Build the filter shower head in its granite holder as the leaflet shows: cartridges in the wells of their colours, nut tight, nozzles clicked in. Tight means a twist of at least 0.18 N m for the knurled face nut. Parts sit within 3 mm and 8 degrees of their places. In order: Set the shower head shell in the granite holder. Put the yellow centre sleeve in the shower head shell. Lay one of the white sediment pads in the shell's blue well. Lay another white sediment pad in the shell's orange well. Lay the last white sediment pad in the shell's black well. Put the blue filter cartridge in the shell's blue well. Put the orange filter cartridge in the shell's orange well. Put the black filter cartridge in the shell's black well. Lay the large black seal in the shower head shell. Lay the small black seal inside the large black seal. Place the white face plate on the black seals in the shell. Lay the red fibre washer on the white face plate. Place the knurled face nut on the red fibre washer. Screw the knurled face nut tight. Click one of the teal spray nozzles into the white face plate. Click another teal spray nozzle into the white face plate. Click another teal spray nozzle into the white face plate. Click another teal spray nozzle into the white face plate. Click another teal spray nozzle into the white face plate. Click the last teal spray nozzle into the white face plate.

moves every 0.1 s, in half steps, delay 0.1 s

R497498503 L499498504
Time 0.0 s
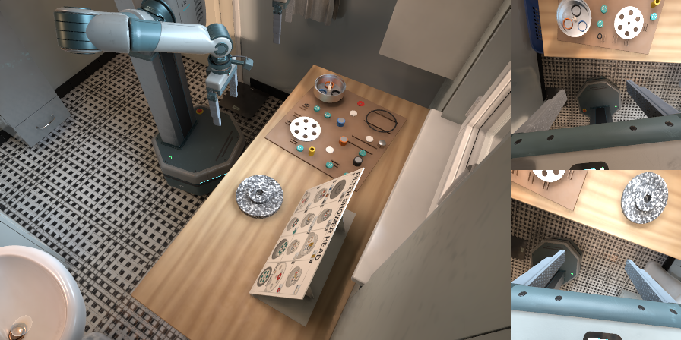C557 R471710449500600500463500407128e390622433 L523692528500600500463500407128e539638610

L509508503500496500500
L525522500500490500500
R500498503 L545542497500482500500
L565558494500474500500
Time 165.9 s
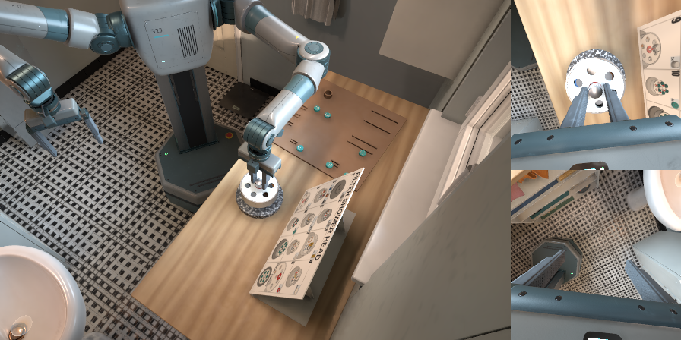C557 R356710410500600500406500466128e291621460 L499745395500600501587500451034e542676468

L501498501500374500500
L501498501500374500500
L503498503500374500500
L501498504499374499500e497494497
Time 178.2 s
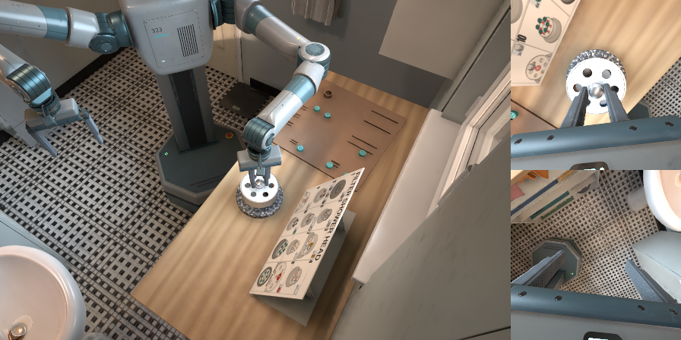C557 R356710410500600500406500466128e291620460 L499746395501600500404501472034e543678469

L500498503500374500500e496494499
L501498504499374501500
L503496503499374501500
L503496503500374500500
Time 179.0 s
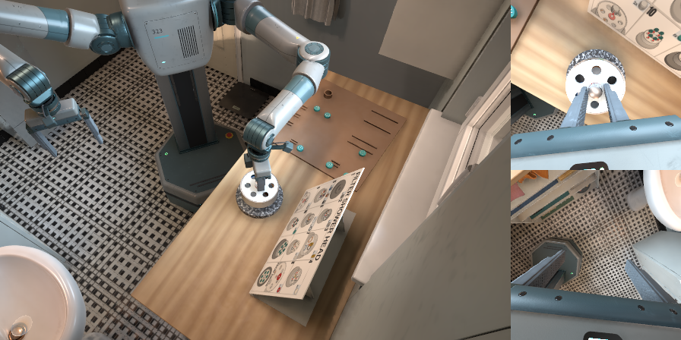C557 R356710410500600500406500466128e291621460 L499746395500600501527500404034e542677468

L501498504500374500500
L501498501499374499500
L501498501499374499500
L500498503500374500500
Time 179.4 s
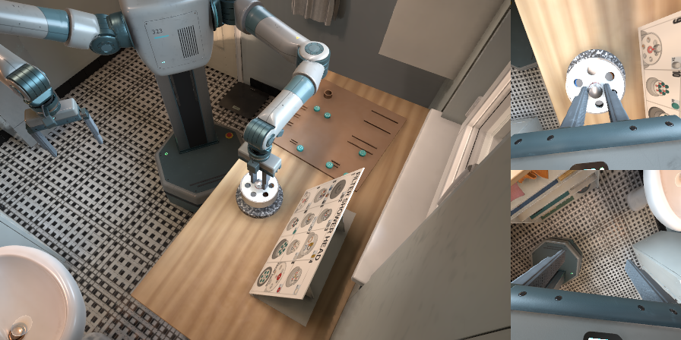C557 R356710410500600500406500466128e291621460 L499746395500600501587500451034e542677468

L500498503500374500500
L500498503500374500500e499494501
Re504498493 L501500501500374500500
L501498501499374499500
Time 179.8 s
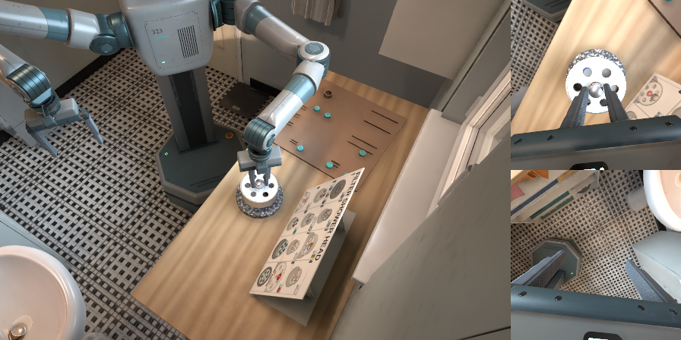C557 R356711410500600500406500466128e291621461 L499746395500600501596500527034e542676468

L501496501500374500500
L501498504500380500500
L501498504500416500500
hold
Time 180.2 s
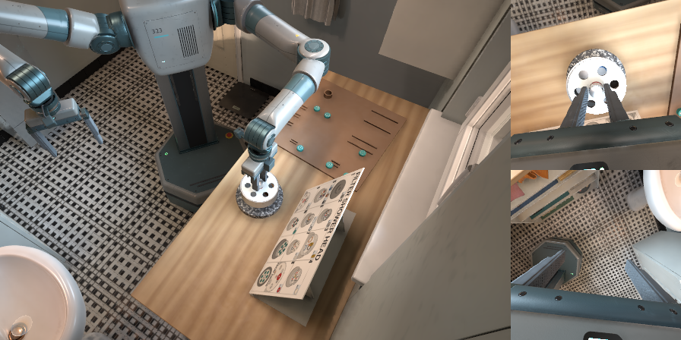C557 R356710410500600500406500466128e291621460 L499746395499600501550500587034e543674469

hold
hold
hold
L501498501500500500480
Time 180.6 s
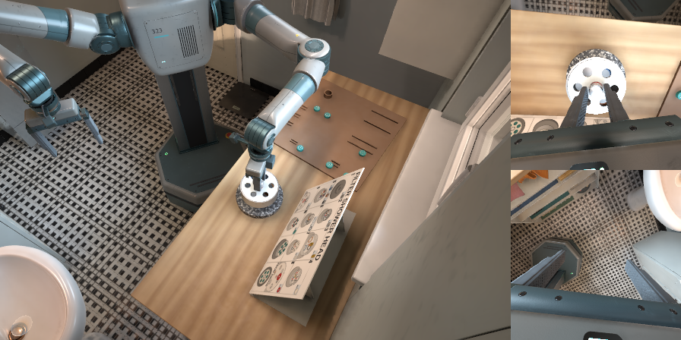C557 R356710410500600500406500466128e291621460 L499746395500600500534500594034e543674469

hold
hold
hold
L500498503500508500500
L500498503499542501500
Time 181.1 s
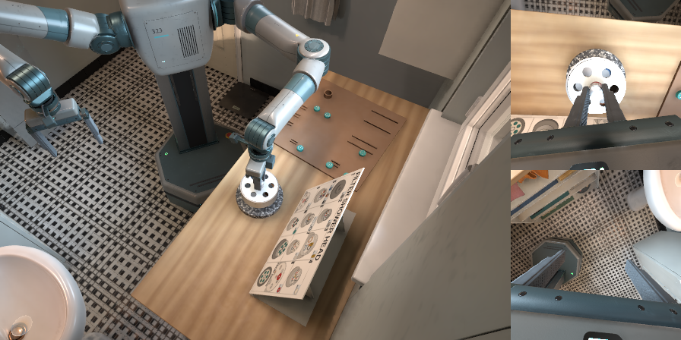C557 R356710410500600500406500466128e291621460 L499746395500600501534500594027e542674469

L500498503499584501500
L500498503499612501500
L500498503500622500500
L500498503500624500500
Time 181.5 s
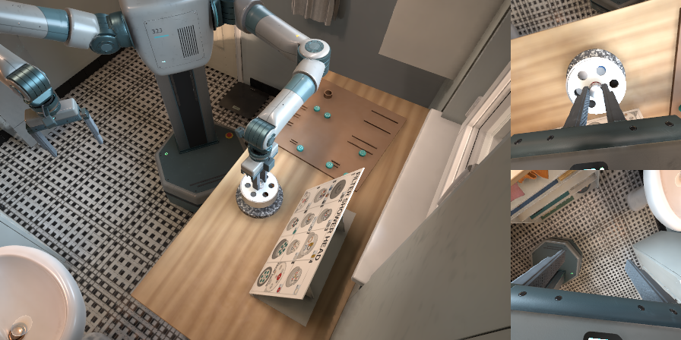C557 R356710410500600500406500466128e291621460 L499746395499600500569500573027e543675469

L500498503500624500500
L503498503500624500500
L503498503500626500500
L503498503500626500500
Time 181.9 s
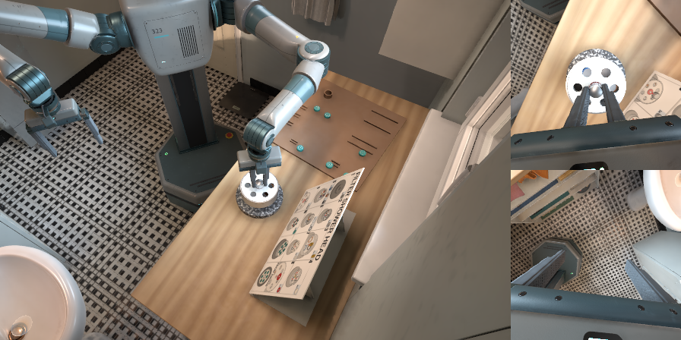C557 R356710410500600500406500466128e291621460 L499746395500600501600500505027e542676468

L503498503500626500500
L503498503500624500500
L503498503500624500500
L503498503500624500500
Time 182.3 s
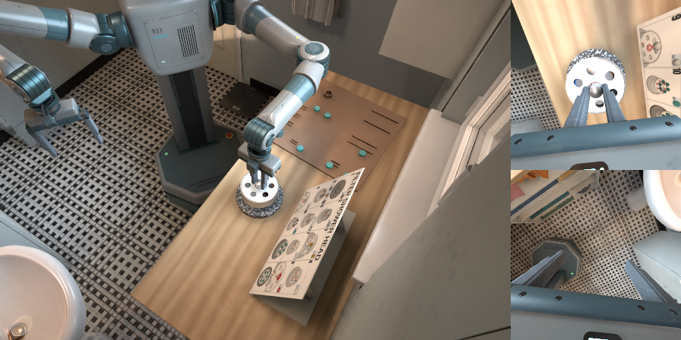C557 R356710410500600500406500466128e291621460 L499746395500600501574500433027e542677468

L503498503500626500500
L503498503500626500500
L503498503499626499500
L501498501499624499500
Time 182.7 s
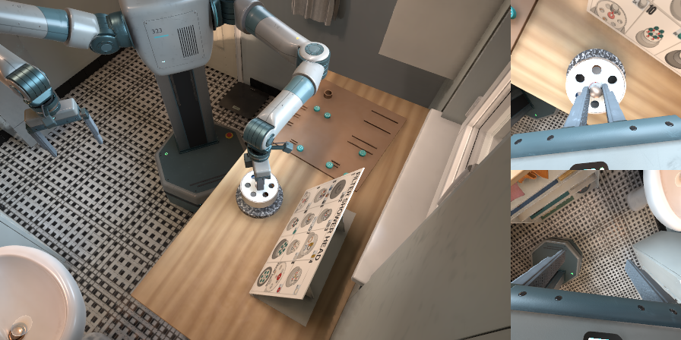C557 R356710410500600500406500466128e291621460 L499746395500600501506501400027e543677468

L503498500499624499500
L503498500500626500500
L503500500500626500500
L503498500500626500500e496498496
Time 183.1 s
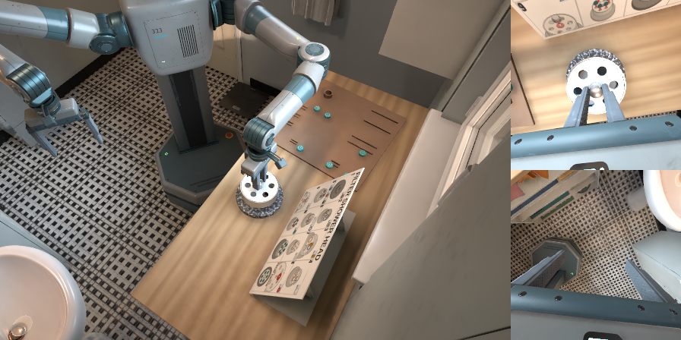C557 R356710410500600500406500466128e291621460 L499746396500600500435500424027e543678469

Re503500494 L501498501499620499500
L500498503500584500500
L500500506500544500500
hold
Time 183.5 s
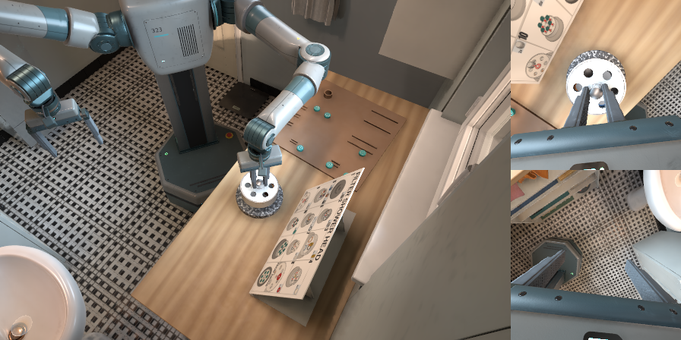C557 R356711410500600500406500466128e291621460 L499746395500600499402500482027e543678469

hold
L501500504500502500500
L501500504500500500500
L501498504500492500500
L501498504500484500500e496496496
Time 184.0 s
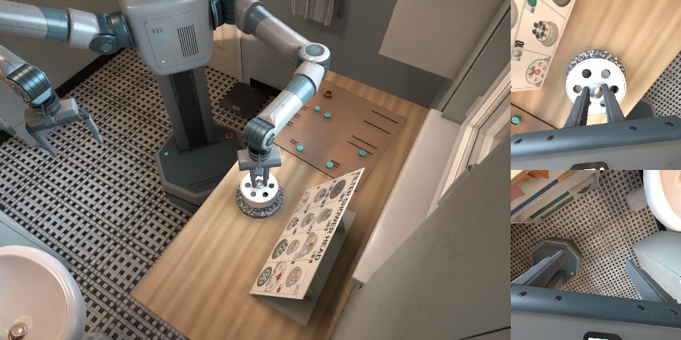C557 R356710410500600500406500466128e291621460 L499746395500600500401500488027e543678469

L501500504500484500500
L500500503500490500515
L500500503500496500507
hold
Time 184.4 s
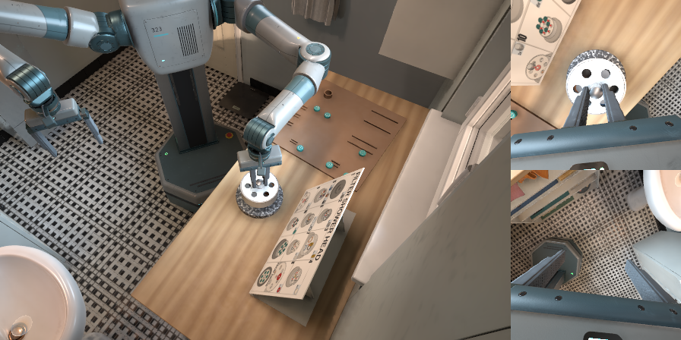C557 R356710410500600500406500466128e291620460 L499746395500600499402500481041e543678469

hold
L501492501
L501472504
L504450507
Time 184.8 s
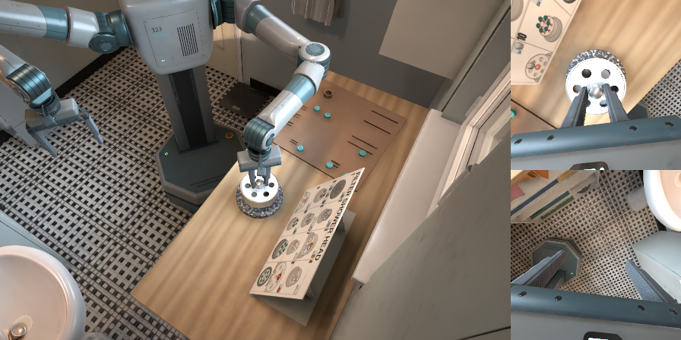C557 R356711410500600500406500466128e291620460 L499746395500600500402500480034e543678469

L520438528
L539442552500498500500
L559474577500496500500
L572506592501494501500
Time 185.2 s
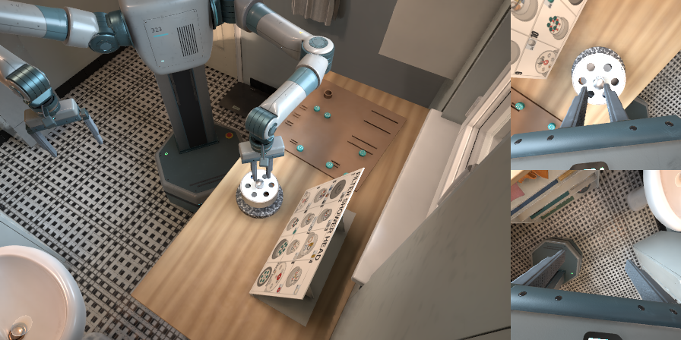C557 R356711410500600500406500466128e291620460 L502737399501600499402500480034e547673472

L578532601501492501500
L576544602501490501505
L576548602501488501500
L575550601503488500500e565522597
